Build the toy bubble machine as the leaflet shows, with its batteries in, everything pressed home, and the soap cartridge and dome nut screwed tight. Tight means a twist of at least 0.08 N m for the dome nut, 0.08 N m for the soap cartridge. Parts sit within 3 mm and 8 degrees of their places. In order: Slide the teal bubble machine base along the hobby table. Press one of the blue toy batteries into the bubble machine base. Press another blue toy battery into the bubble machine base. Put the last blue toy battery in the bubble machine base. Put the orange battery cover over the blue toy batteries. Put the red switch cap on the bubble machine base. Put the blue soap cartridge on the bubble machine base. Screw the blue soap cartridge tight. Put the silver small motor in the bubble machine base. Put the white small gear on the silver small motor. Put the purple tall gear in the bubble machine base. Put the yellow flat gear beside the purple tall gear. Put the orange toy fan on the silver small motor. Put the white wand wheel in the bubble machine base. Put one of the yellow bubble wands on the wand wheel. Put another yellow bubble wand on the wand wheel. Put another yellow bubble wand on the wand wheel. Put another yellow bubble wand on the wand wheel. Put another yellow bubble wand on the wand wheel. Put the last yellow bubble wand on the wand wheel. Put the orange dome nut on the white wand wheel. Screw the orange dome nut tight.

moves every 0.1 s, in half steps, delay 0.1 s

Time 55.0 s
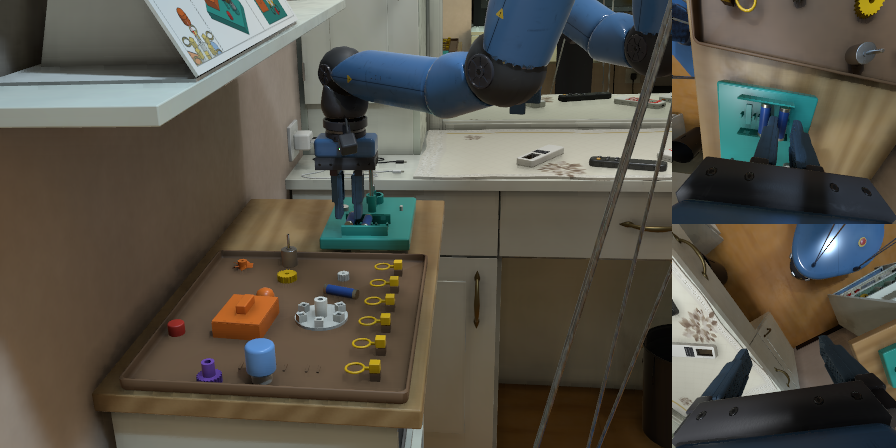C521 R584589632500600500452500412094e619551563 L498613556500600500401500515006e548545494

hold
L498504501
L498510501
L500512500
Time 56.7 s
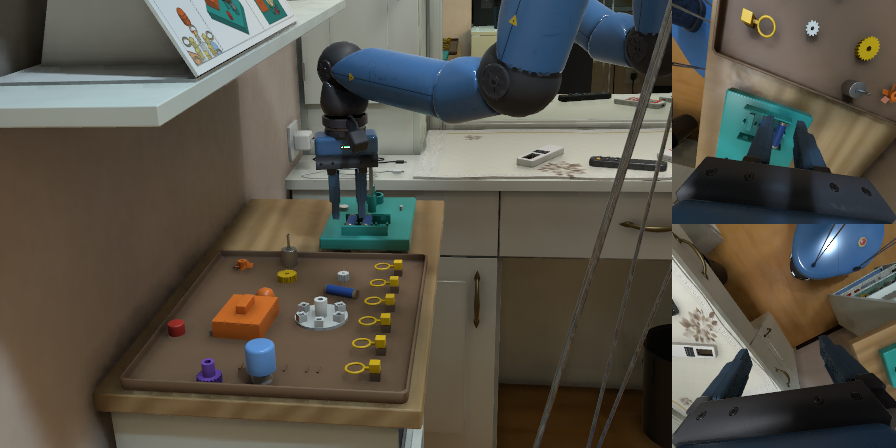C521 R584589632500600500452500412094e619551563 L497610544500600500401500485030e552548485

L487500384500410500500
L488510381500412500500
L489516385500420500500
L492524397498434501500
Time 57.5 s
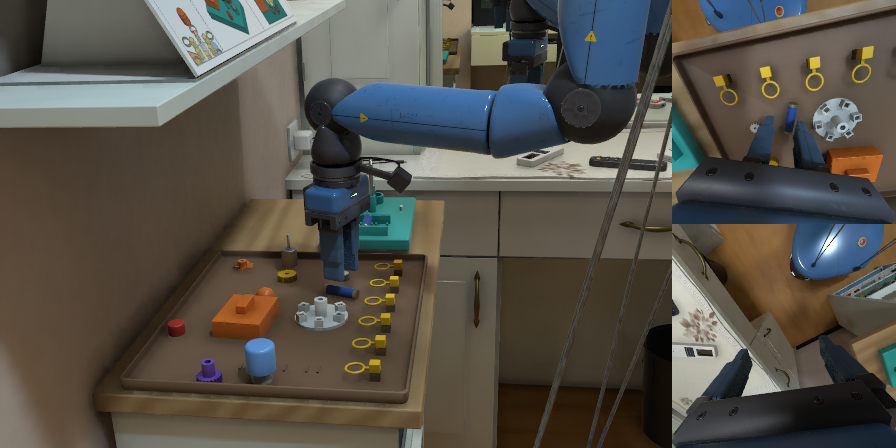C521 R584589632500600500452500412094e619551563 L494618504500600500453500412030e566551469

hold
L500500500
L500498500500500500500
hold
L500500500
hold
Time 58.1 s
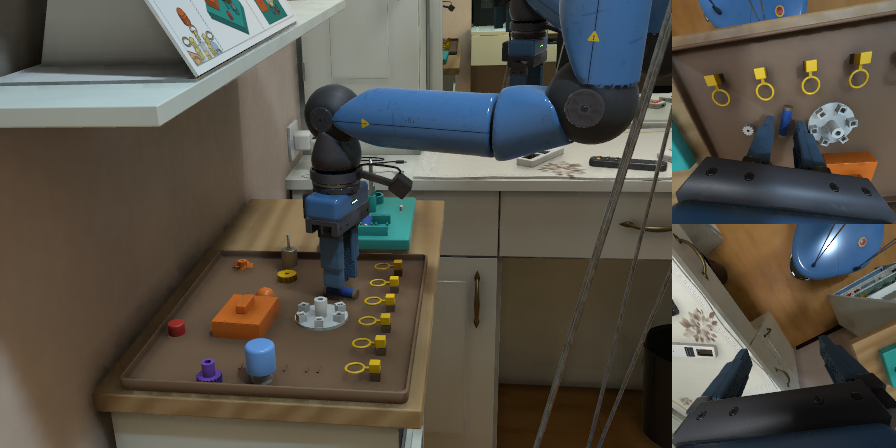C521 R584589632500600500452500412094e619551563 L494618503500600500454500411030e566551469

hold
L499508498
L499516498
L499518496
L497516497500500500471
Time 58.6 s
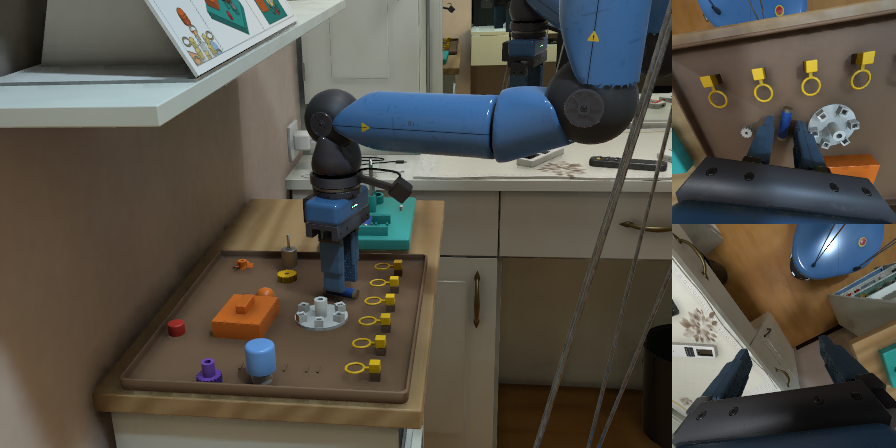C521 R584589632500600500452500412094e619551563 L494620503500600500454500411030e566551469

hold
L500502500
hold
hold
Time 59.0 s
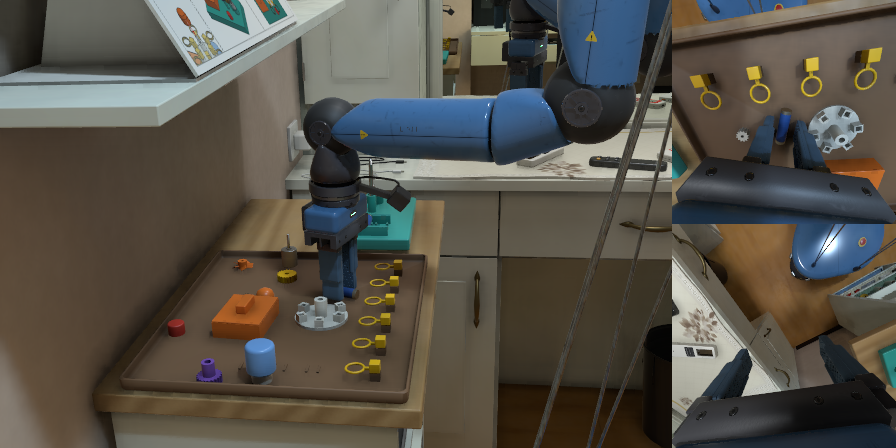C521 R584589632500600500452500412094e619551563 L494622503500600500454500411027e566551470

hold
L500498500500502500500
L501488504500504500500
L502478512500506500500
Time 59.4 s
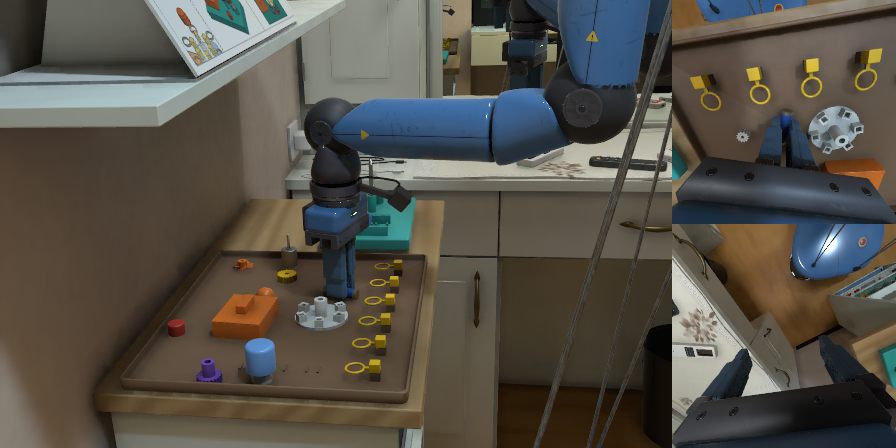C521 R584589632500600500452500412094e619551563 L494622503500600500453500412013e566551469

L509472533500518500500
L517468555500532500500
L524464581500550500500
L529466602499566498500
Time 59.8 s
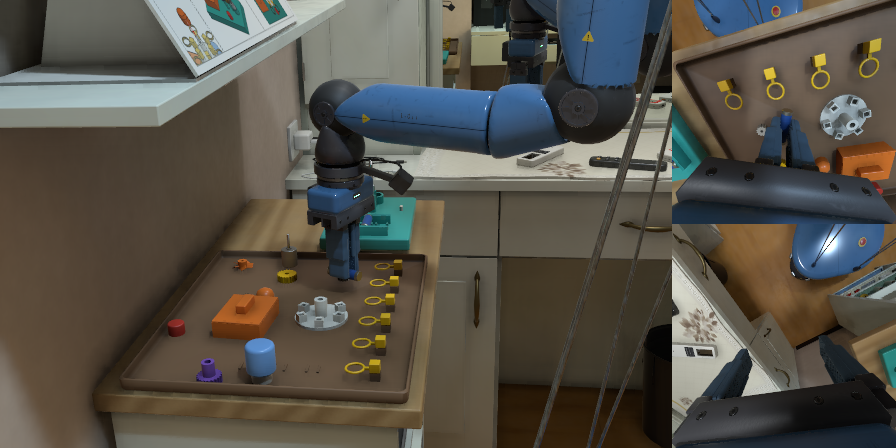C521 R584589632500600500452500412094e619551563 L496615512499600500438499422013e564551471

L535468611501580497500
L535474613502588499500
L535484611502586499500
L535494606499578498500
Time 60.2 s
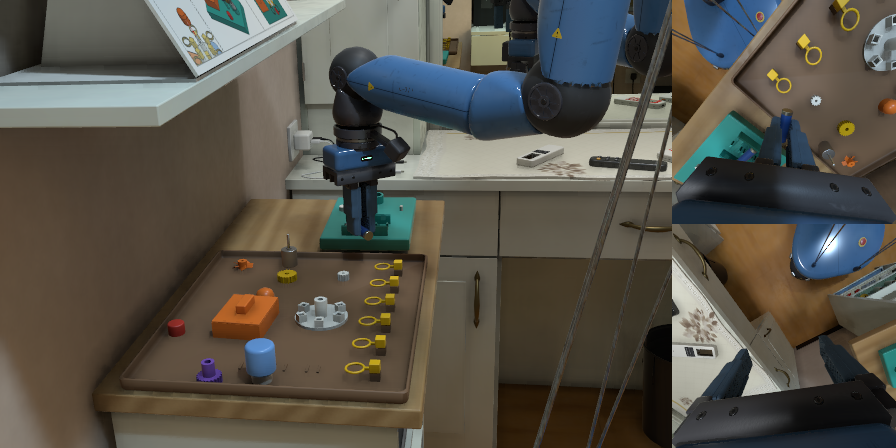C521 R584589632500600500452500412094e619551563 L503610533499600500407499464013e560550477

L528502587500560500500
L521508565502544499500
L513512538502526499500
L506514517502512499500
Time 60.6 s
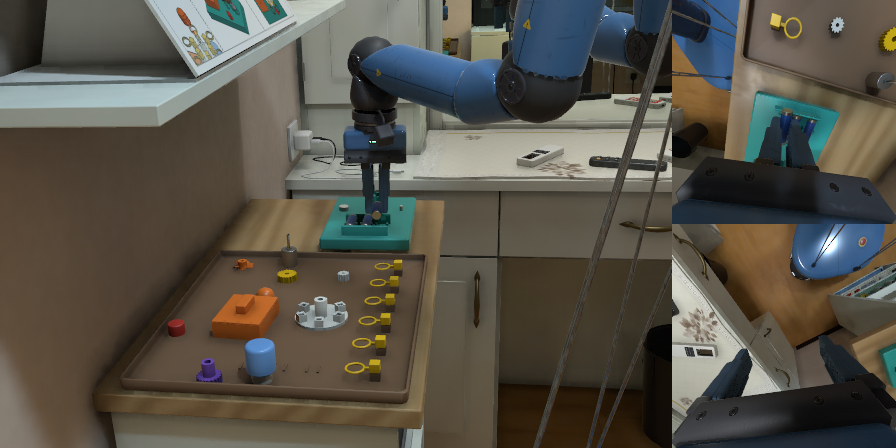C521 R584589632500600500452500412094e619551563 L509610552500600499401500511013e555548487

L501510504
hold
hold
hold
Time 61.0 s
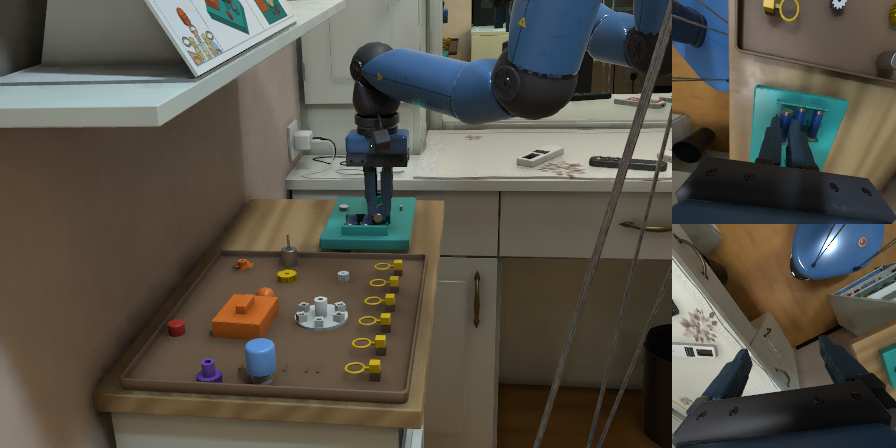C521 R584589632500600500452500412094e619551563 L510612554500600500401500516013e555548488

hold
hold
hold
L503502497500498500500
L504506494498496501500
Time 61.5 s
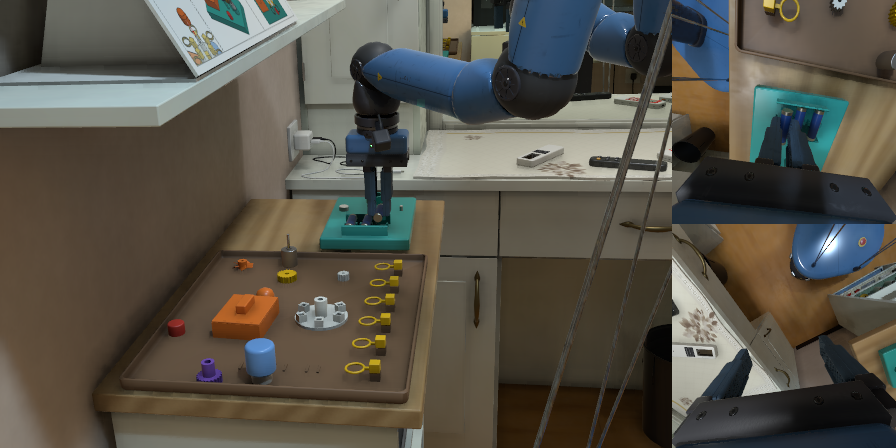C521 R584589632500600500452500412094e619551563 L510612554500600500401500516013e555548488

L505510496
L504512499500498500500
L500514500
L499514498
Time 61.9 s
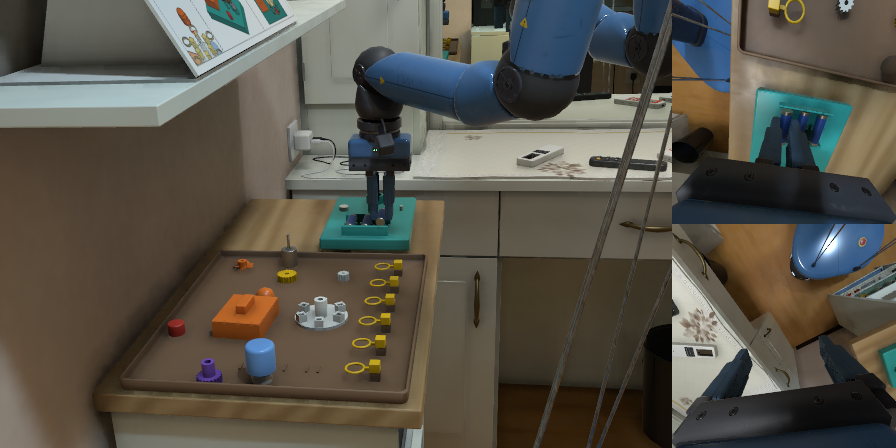C521 R584589632500600500452500412094e619551563 L511614554500600500401500513013e555548488

L499508498
hold
hold
L501504497499500498514
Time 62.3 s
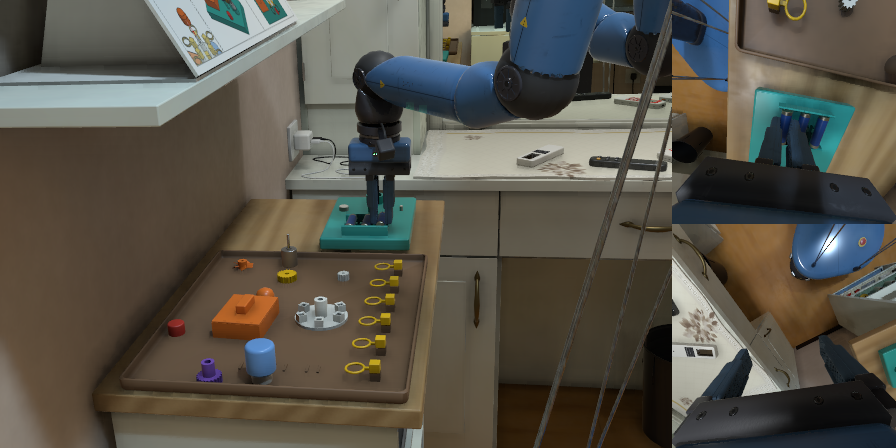C521 R584589632500600500452500412094e619551563 L511615554500600500401500513013e555548488

L501504497499500498503
L499498498500500500500
L499486498
L499482498500500500493
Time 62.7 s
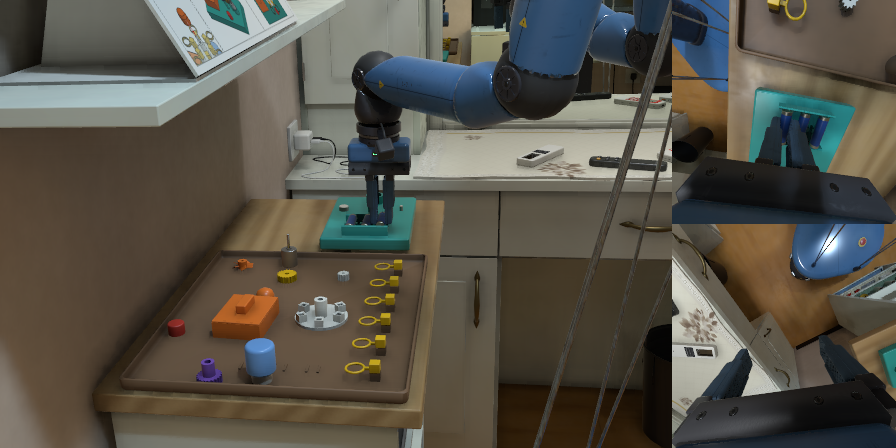C521 R584589632500600500452500412094e619551563 L511615554500600500401500513014e555548488

L500488500500500500492
hold
L500500500
L500504500
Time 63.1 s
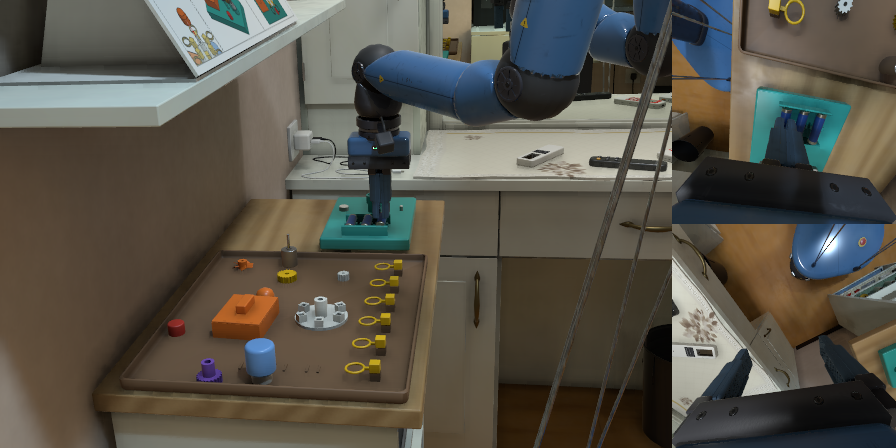C521 R584589632500600500452500412094e619551563 L511613554500600500401500513004e555548488

L502510499
L501514497
L501518497
L499516498
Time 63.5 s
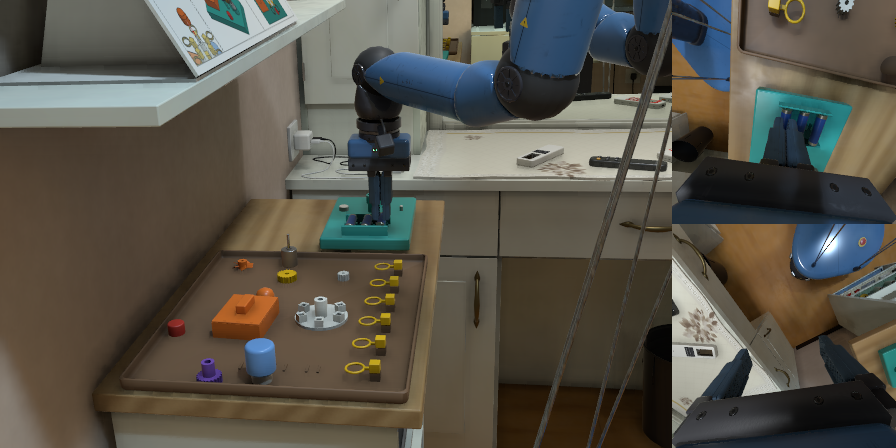C521 R584589632500600500452500412094e619551563 L511614554500600500401500513006e555548488

hold
hold
hold
L501500497
L498488494500500500522
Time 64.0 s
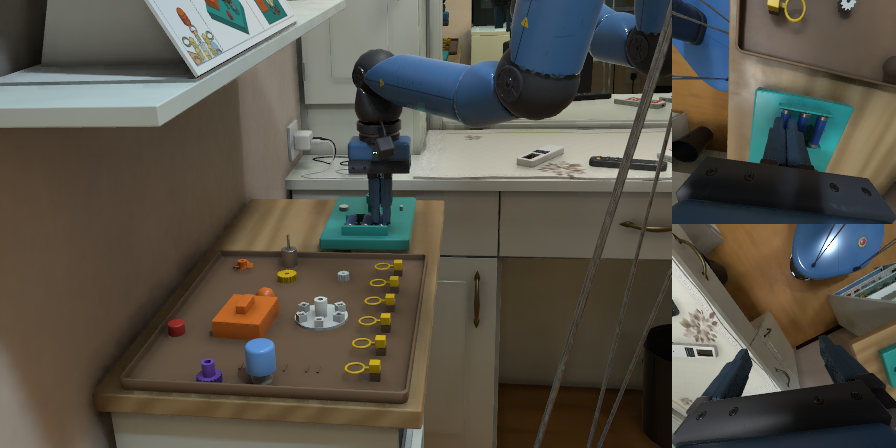C521 R585589632500600500452500412094e619551563 L511614554500600500401500513006e555548488

L488480485
L477478470500502500500
L463486447500504500500
L447492427500504500500
